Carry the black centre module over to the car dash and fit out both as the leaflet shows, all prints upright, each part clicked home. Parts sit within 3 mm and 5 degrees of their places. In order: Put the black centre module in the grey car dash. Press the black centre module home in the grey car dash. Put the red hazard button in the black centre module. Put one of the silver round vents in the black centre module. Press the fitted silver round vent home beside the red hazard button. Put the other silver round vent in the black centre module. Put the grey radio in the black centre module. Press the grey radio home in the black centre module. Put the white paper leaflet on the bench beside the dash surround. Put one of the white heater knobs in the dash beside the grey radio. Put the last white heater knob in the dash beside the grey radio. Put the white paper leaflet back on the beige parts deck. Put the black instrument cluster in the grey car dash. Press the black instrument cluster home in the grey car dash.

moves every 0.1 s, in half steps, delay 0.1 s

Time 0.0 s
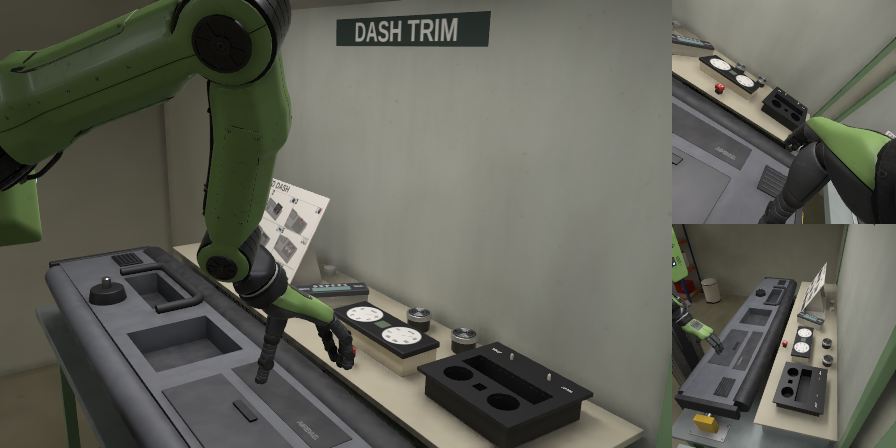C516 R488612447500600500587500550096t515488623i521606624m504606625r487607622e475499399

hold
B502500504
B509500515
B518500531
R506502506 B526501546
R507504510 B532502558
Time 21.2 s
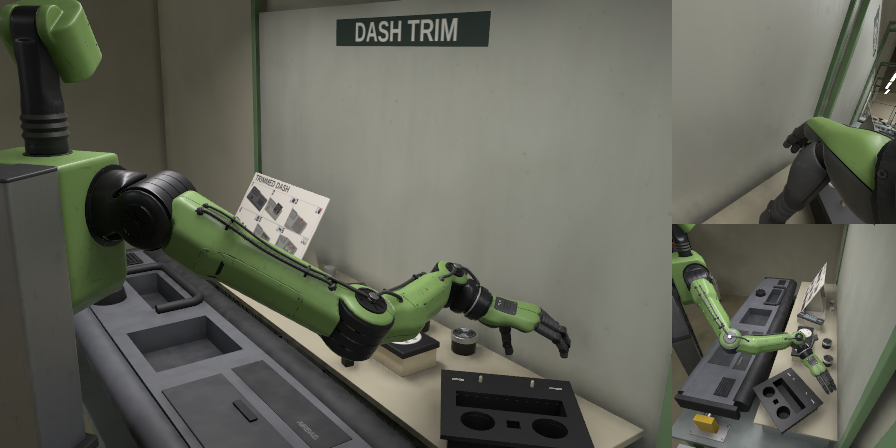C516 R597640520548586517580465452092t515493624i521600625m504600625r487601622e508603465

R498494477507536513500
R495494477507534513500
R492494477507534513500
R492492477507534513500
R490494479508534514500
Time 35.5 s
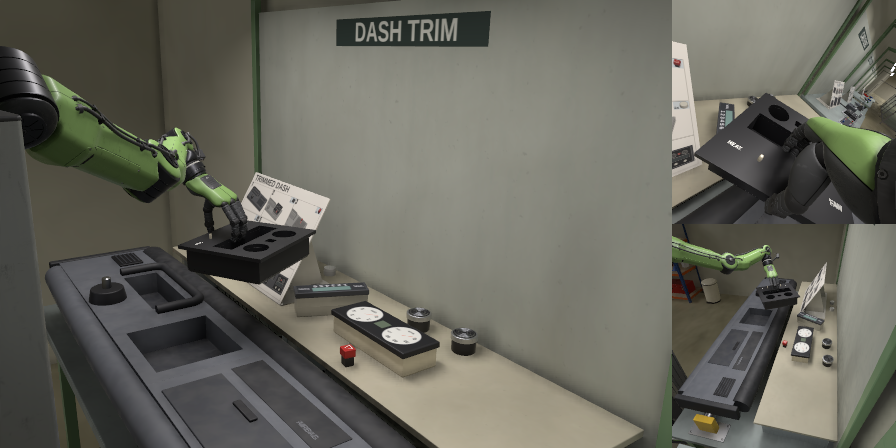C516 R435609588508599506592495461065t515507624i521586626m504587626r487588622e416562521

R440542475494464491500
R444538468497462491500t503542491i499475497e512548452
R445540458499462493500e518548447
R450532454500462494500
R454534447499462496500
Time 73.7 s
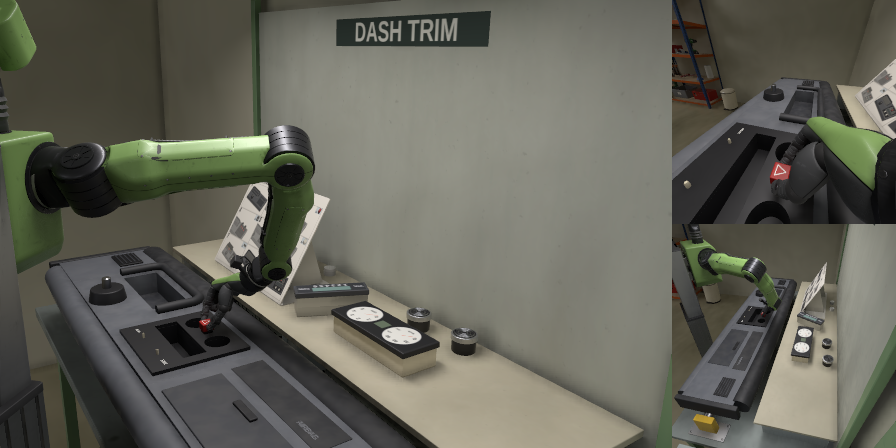C516 R430651567455585473446498584011t515528624i515563625m506545563r489543555e478552524

R500506500
hold
hold
R500502500
hold
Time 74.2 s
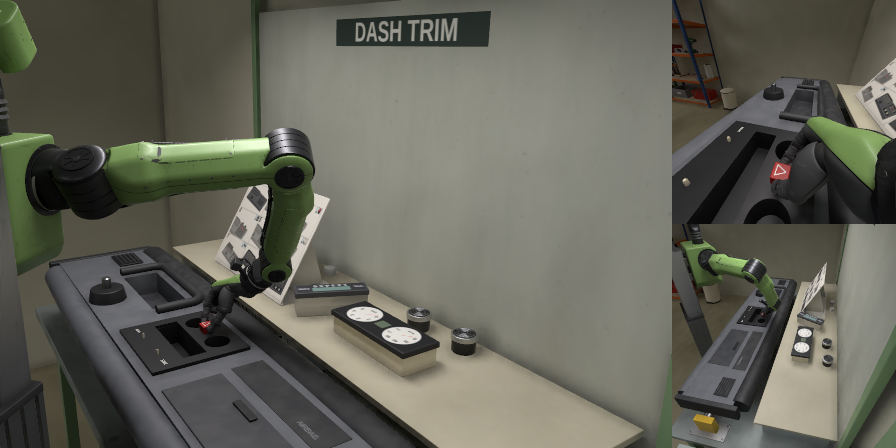C516 R430652567455585473446498584011t515528624i515563625m506545563r489543555e478553524

hold
hold
hold
R499504499500502497500
R499508499501502496500
R499510499501502496500
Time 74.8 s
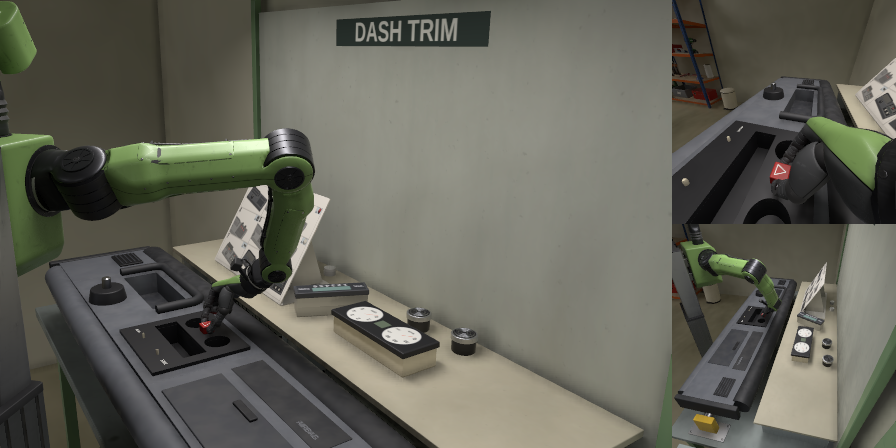C516 R430652567455585474446498584011t515528624i515563625m506545563r489543555e478553524

R500512497501502496500
R499516496502504493500
R501500501500500500500
hold
hold
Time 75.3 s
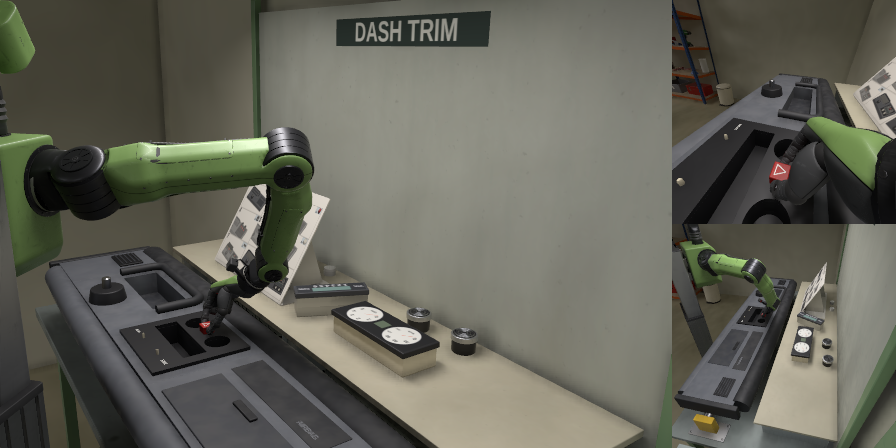C516 R430653568458587475447499585012t516527624i515562625m506545563r489543555e478552524

hold
hold
R500502500
Rt501516496i503485495
R501500499500500500500t500506499i501494499
Rt500499500i500501500
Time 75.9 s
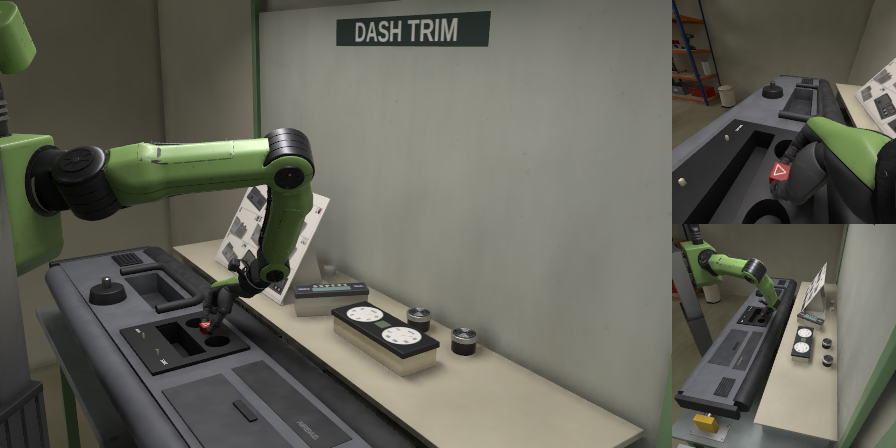C516 R430653568457586474447498585012t516527624i515562625m506545563r489543555e478553524

R500500500499500501500t500498500i499502500
R500498500t500497500i500503500
Rt500496500i500504500
R501496501500500503500t500490500i500512500m500501503r500498504
R506484509500502508500t499483500i499519500m500499506r500499505
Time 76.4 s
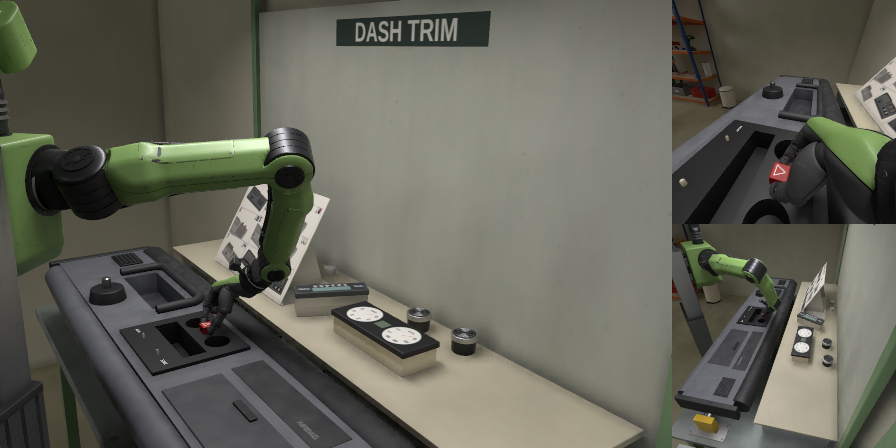C516 R430652568456586474446499584017t516523624i515566626m506545563r489543555e478552524

R512470519501506513500t499480500i499522500m500500506r501499505
R533464534503514511500t500487500i500515500m500500506r501499506
R554464550506524506500m500499505
R567470558508530500500t500498500m500499504r500499504
R568480556510534496500m500499503
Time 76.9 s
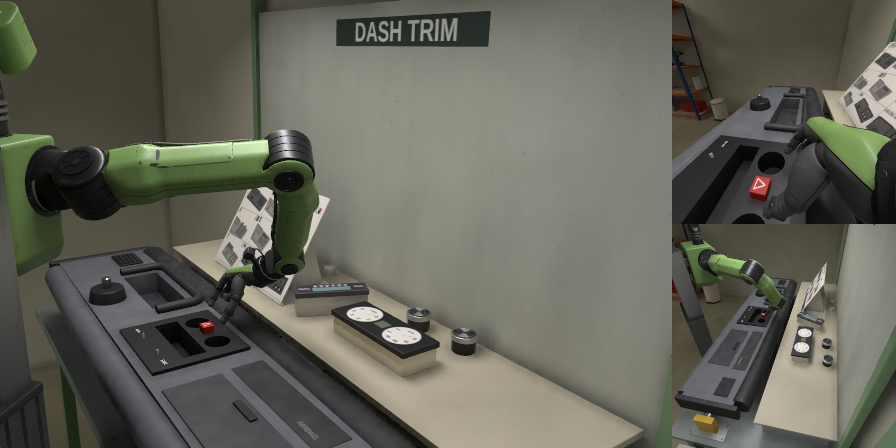C516 R439644577447583483458492590050t515502625i515591626m506544572r490541564e479553517

R568488553510538493500
R569494548509538492500
R566496542509536492500
R563498539509536492500
R562498535509538492500
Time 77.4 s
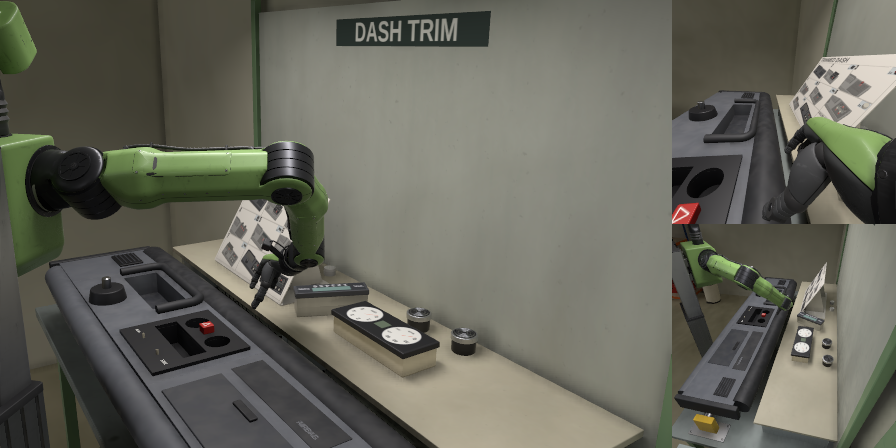C516 R457642591450586507489486598051t515501625i515591626m506544574r490541566e479558510

R562498532507538493500
R560500528507536493500
R560500525509536494500
R559500521509538494500
R558498516507538496500
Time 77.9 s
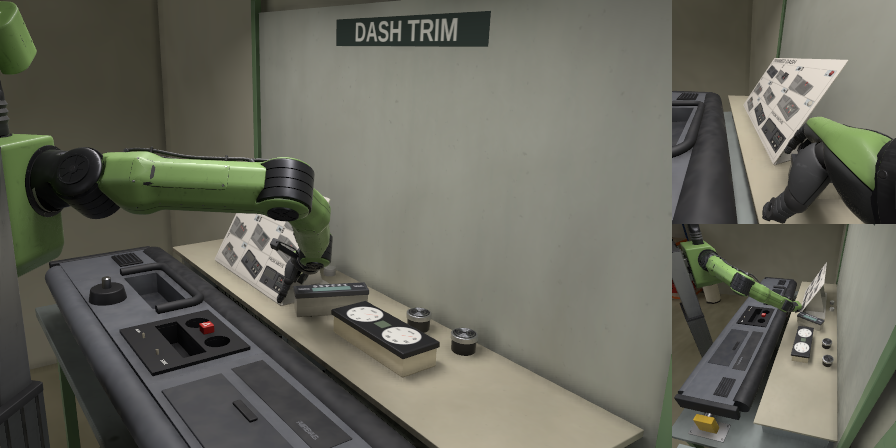C516 R473642599460588526519480596051t515501625i515591626m506544574r490541566e479563505

R555498514507538496500
R555500511509538497500
R554500509507538499500
R554498506507538499500
R551498504508538500500
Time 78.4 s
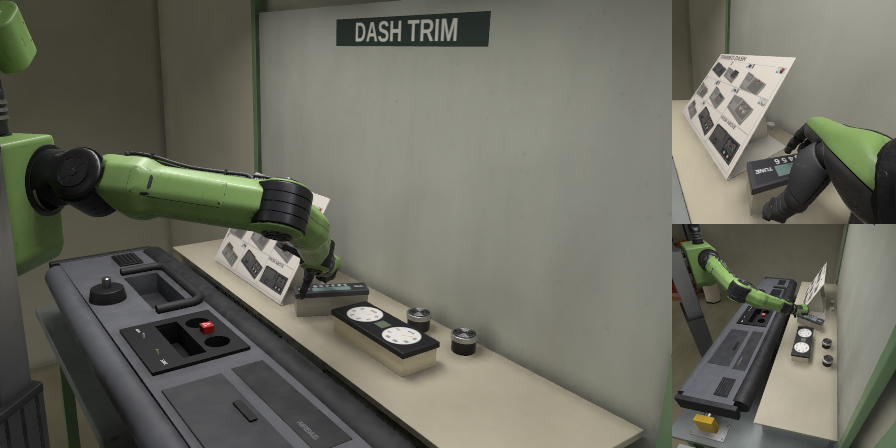C516 R490641603476586545553473580051t515501625i515591626m506544574r490541566e477571499

R548498501508536500500
R530498499506524500500
R511498500
hold
hold
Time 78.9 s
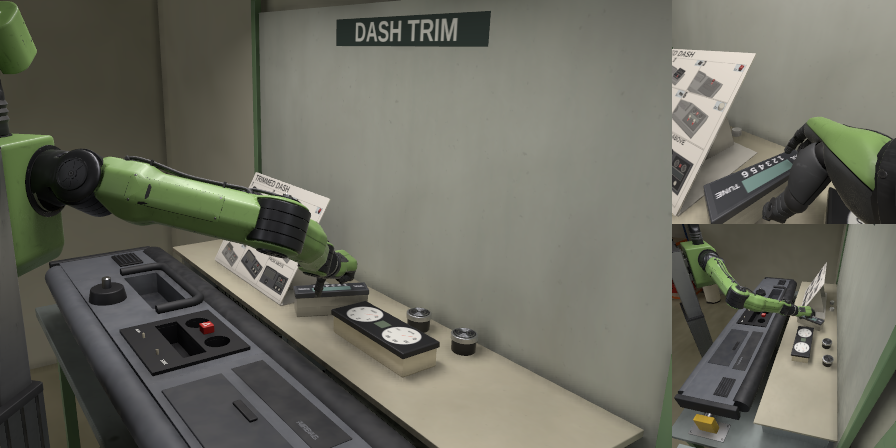C516 R499641603486584553569469566051t515501625i515591626m506544574r490541566e476576497

R520498497503514500500
R541498496507530502500
R548496495510538502500
R547498494510538504500
R544498491510536504500
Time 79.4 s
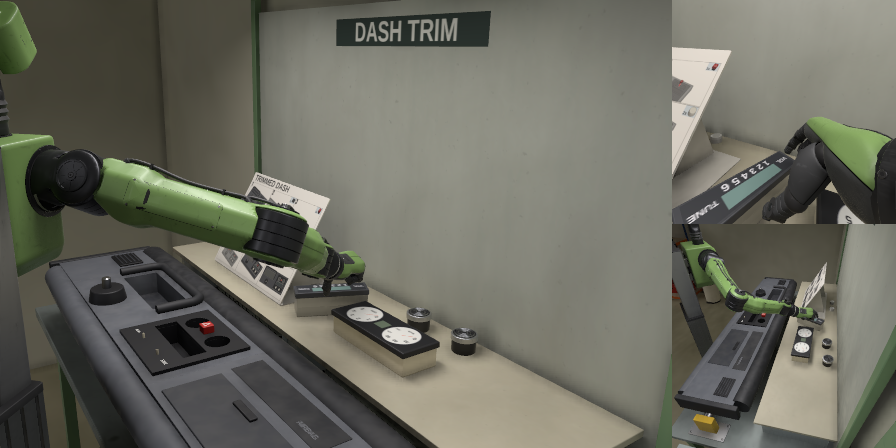C516 R508640603497581559581467548051t515501625i515591626m506544574r490541566e475582496

R543496489510536504500
R543496489510538504500
R541498488510538504500
R540498486508536506500
R540498484508536506500
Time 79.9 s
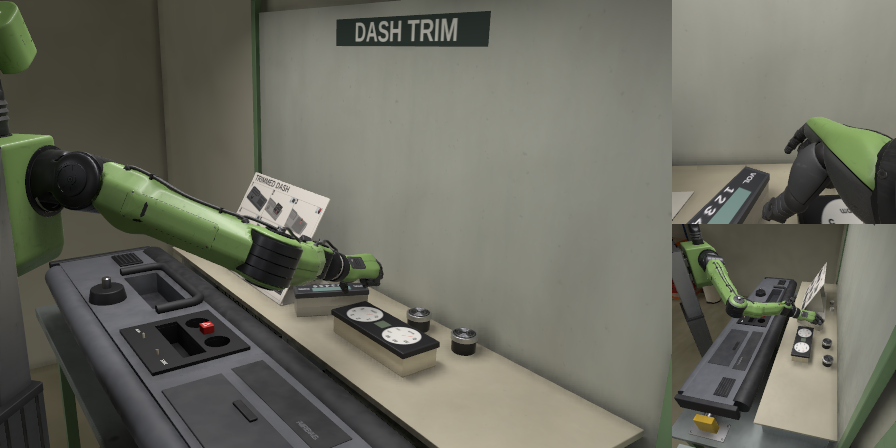C516 R520639600514576564594469515051t515501625i515591626m506544574r490541566e472592496

R538498482508538506500
R538498482508538506500
R537498481507536507500
R539500479507536507500
R537500478507536507500
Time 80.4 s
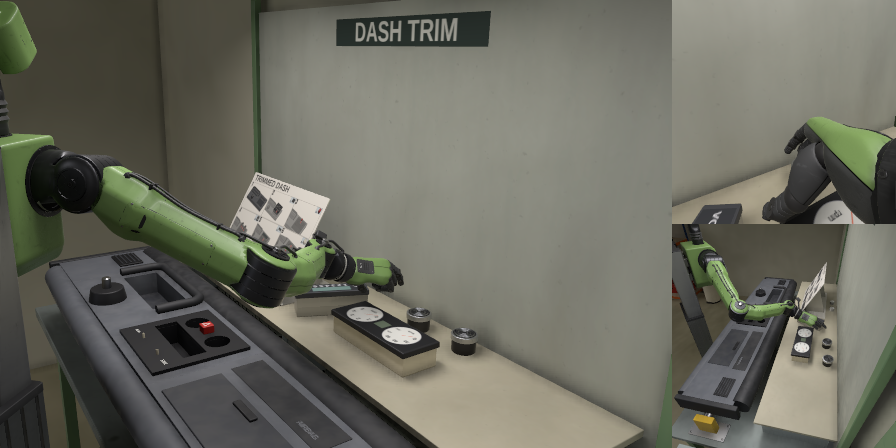C516 R531639595531572562595475481051t515501625i515591626m506544574r490541566e469600501

R534500475506538509500
R533500474506538509500
R532500472504536510500
R529500472503534509500
R526500475503530509500
